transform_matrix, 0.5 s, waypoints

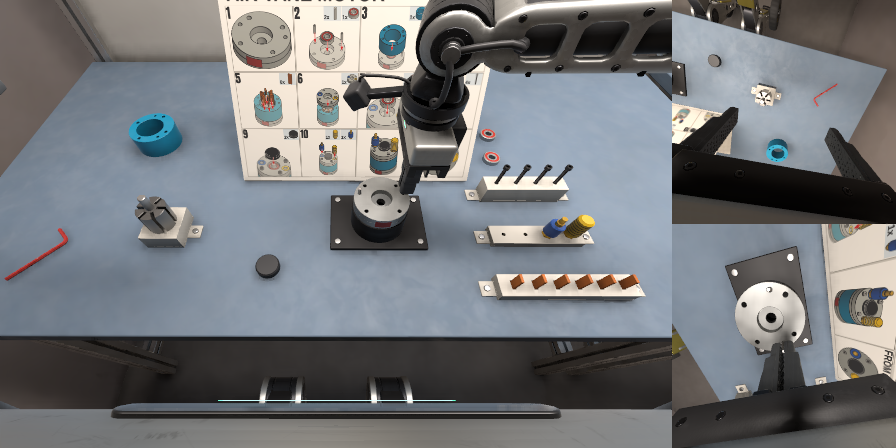R 402 -106 95, 0 0 -100, 100 0 0, 3. L 324 332 303, 0 0 -100, 0 100 0, 110. Base. Head 0 57. Camera 110 0 437, 54 0 -84, 0 -100 0
right matrix: 0.004 1.000 0.001 0.402 1.000 -0.004 0.002 -0.106 0.002 0.001 -1.000 0.095; gripper: 0.003
left matrix: -1.000 -0.002 0.000 0.324 -0.002 1.000 -0.001 0.332 0.000 -0.001 -1.000 0.303; gripper: 0.110
base: 0.000 0.000 0.000
head: 0.000 1.000

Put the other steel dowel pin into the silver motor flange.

right matrix: 0.005 1.000 0.009 0.403 1.000 -0.005 -0.007 -0.106 -0.007 0.009 -1.000 0.088; gripper: 0.000
head: 0.000 0.998
